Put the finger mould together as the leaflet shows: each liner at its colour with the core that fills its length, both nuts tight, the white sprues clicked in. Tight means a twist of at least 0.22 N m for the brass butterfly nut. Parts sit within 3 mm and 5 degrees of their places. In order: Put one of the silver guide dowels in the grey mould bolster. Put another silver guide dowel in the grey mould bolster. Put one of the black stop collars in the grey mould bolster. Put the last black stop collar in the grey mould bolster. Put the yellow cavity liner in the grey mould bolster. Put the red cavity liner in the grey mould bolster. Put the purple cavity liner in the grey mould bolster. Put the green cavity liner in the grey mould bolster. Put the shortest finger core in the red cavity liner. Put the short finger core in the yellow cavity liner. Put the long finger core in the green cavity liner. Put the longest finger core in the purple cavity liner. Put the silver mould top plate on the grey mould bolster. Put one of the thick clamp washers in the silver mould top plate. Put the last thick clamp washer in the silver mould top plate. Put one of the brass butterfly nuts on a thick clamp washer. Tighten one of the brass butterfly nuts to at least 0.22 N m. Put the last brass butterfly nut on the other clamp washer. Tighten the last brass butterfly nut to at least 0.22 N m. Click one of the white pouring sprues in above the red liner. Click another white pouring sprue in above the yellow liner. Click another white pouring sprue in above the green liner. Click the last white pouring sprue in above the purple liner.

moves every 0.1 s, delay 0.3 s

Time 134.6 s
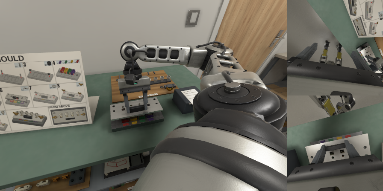C539 R493579325509593466403500474059e560533343 L415525277500600500558500581110e412483206 E447540

R501504499
R501504499
R501504499
R501504499
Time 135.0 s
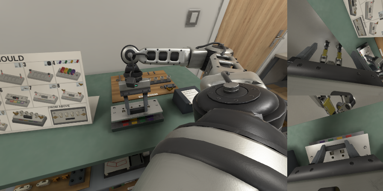C539 R493582325509593466403500474059e560533343 L415525277500600500558500581110e412483206 E447540

R501505499
R501506499
hold
hold
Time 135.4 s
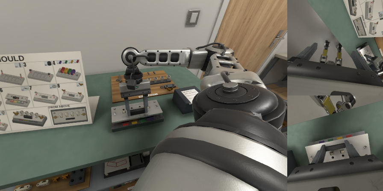C539 R493583325509594467404500474059e561533343 L415525277500600500558500581110e412483206 E447540

hold
R500499500
R500499500500500500500
hold
hold
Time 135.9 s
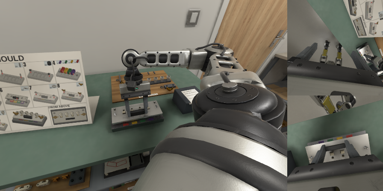C539 R493584325509594466404500474059e561534343 L415525277500600500558500581110e412483206 E447540

R500500500500500500514
R500500500500500500508
hold
hold
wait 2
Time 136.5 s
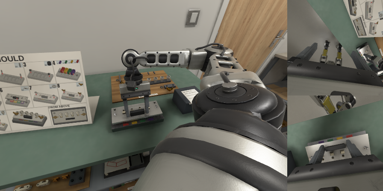C539 R493584325509593466404500474067e561534343 L415524277500600500558500581110e412483206 E447540

R500493500
R500487501
R501482502
R503481505500501500500
R507486514501505500500
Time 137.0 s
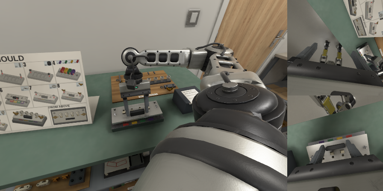C539 R493582325509594466404500474067e560534343 L415525277500600500558500581110e412483206 E447540

R511493523502511500465
R513497525503515500500
R513499524504516500500
R512499523504517500500
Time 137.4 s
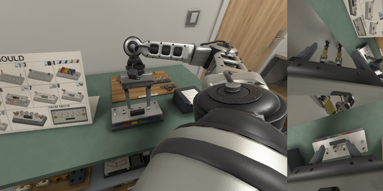C539 R495576329507594466402500479067e562532343 L415525277500600500558500581110e412483206 E447540

R511499522504517500500
R511500521504517499500
R511500522504517499500
R511500522504517499500
